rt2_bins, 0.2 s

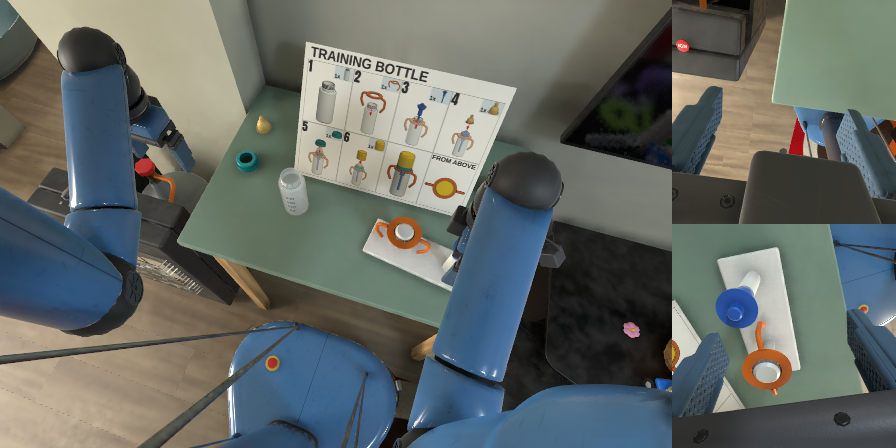R 343 -219 189, 0 0 -100, -99 12 0, 94. L 349 361 197, 0 0 -100, 0 -100 0, 94. Base. Camera 69 -91 764, 40 15 -90, 33 -94 0

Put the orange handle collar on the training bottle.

0 128 128 128 128 128 128 0 128 128 128 128 128 128 0 148 128 128
